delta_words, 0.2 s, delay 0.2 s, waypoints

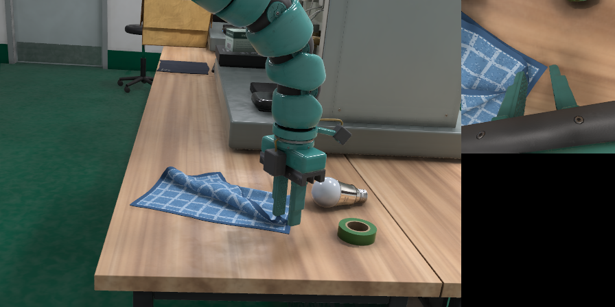R 120 387 811, 2 100 0, 53 0 -85, 30. Camera 421, 2 34 94, 100 -7 0

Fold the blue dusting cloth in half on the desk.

R right 1 up 19 near 2 tipright 1
